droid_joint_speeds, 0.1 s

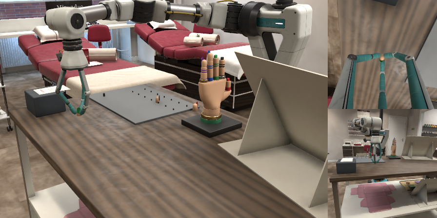R joints 106 30 -111 45 -73 86 33, 739 -263 906, 0 0 -100, -93 36 0, 11, tips 0 -13 198, 10 5 198, -10 6 198. Torso joints 277. Base. Camera 1196 757 1285, -59 -74 -33, -78 63 -2

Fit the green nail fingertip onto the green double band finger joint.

[0.09, 0.02, 0.05, 0.05, -0.02, 0.10, -0.49, 1.00, 0.000, 0.000, 0.000, 0.000, 0.000, 0.000, 0.000, 0.000, 0.000, 0.000, 0.000, 0.000, 0.00]
